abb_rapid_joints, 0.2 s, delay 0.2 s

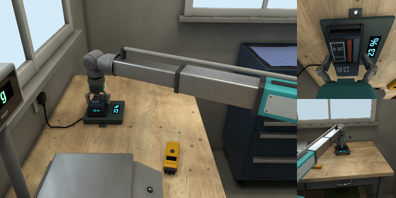R joints 25 228 221 0 -90 64, 890 -398 58, 0 0 -100, -100 -1 0, 70. Torso joints 653. Camera 689 529 629, -1 -86 -51, -100 0 1
MoveAbsJ [25.4,228.1,220.9,0.1,-89.9,64.2], vmax, fine, tool0;
g_MoveTo 69.9;
Set_torso [653.1];

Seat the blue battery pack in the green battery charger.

Set_torso [683.4];
